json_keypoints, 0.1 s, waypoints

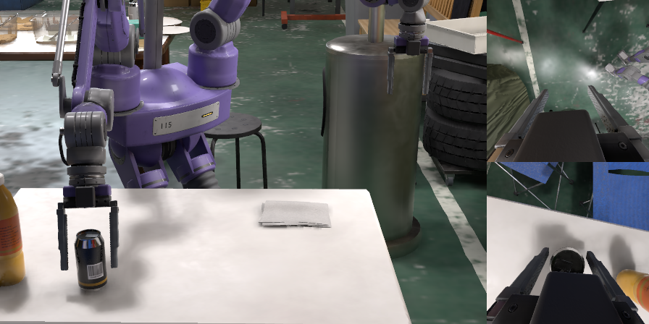R 526 -633 755, 33 -26 -91, -62 -79 0, 76. L 498 359 881, 0 0 -100, -70 -72 0, 80. Camera 1582 -1236 1387, -69 64 -35, 68 73 -1
{"right": {"points": [485.8, -601.1, 863.7, 555.1, -594.7, 754.8, 496.0, -670.5, 755.2]}, "left": {"points": [498.1, 359.1, 1001.4, 463.0, 323.4, 881.5, 532.8, 394.8, 881.4]}}

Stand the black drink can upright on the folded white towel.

{"right": {"points": [485.2, -600.6, 864.9, 541.6, -610.8, 756.0, 508.4, -653.5, 756.2]}, "left": {"points": [498.5, 358.9, 1001.3, 463.4, 323.2, 881.3, 533.1, 394.6, 881.2]}}
